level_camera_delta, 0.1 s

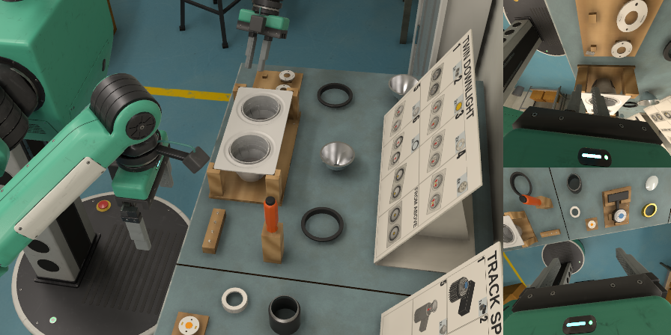R -194 749 599, 0 100 0, -19 0 -98, 110. L -53 961 1197, -25 81 -53, 91 0 -42, 21. Base. Camera 1868, -5 74 67, 100 6 0

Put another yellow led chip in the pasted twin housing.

R500500500500500500500 L500521507491504504500 B500500500
